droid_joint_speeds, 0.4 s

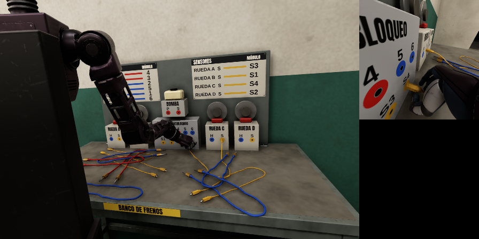R joints 12 12 21 69 -37 -57 115, 458 -471 28, 52 -20 -83, -37 -93 0, 12, tips 14 22 91, 14 57 92, 6 36 62, -8 34 56, -18 32 50. Torso joints 883. Base. Camera -575 -319 423, 97 -11 -22, -13 -99 -7

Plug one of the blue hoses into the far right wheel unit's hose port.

[-0.17, 0.04, -0.03, 0.44, 0.22, -0.21, -0.27, 0.85, 0.000, 0.000, 0.000, 0.000, 0.000, 0.000, -0.001, 0.002, 0.000, 0.000, 0.000, 0.000, 0.000, 0.000, 0.000, 0.001, 0.000, 0.000, 0.000]
